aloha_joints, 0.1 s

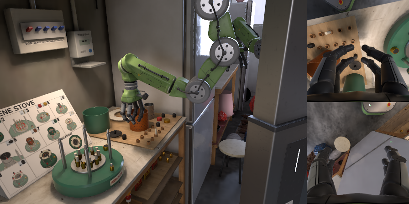R joints 14 -20 86 52 107 162 3, 465 -295 270, 0 0 -100, 0 100 0, 126, tips 18 -74 147, 18 74 147, -18 74 147, -18 -74 147. L joints 47 -17 36 95 117 151 8, 307 442 137, 0 0 -100, -47 88 0, 17, tips 18 16 147, 18 -17 146, -18 -16 146, -18 16 147. Torso joints 799. Base. Camera -591 726 542, 87 -37 -33, -41 -91 -4
[0.821, -0.299, 0.629, 1.661, 2.040, 2.639, 0.145, 0.13, 0.018, 0.016, 0.147, 0.018, -0.017, 0.146, -0.018, -0.016, 0.146, -0.018, 0.016, 0.147, 0.249, -0.357, 1.509, 0.902, 1.869, 2.836, 0.049, 1.00, 0.018, -0.074, 0.147, 0.018, 0.074, 0.147, -0.018, 0.074, 0.147, -0.018, -0.074, 0.147, 0.799, 0.000, 0.000, 0.000]

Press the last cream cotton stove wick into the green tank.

[0.725, -0.305, 0.526, 1.758, 2.070, 2.606, 0.418, 0.13, 0.018, 0.016, 0.146, 0.018, -0.017, 0.146, -0.018, -0.016, 0.146, -0.018, 0.016, 0.147, 0.250, -0.356, 1.508, 0.902, 1.869, 2.836, 0.049, 1.00, 0.018, -0.074, 0.147, 0.018, 0.074, 0.147, -0.018, 0.074, 0.147, -0.018, -0.074, 0.147, 0.799, 0.000, 0.000, 0.000]
